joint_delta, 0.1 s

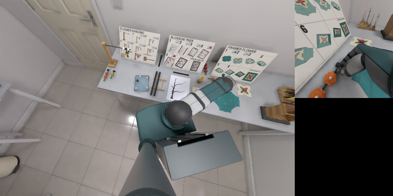R joints 72 93 46 -9 52, 334 -722 16, 57 -21 -79, -36 -93 -1, 6, tips 15 30 124, 16 59 125, 6 44 74. Torso joints 750. Base. Camera -6 160 915, 35 -8 -93, -22 -97 0

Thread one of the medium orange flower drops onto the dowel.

R500499501500500494t501511497i501492497m500500497 B500500500
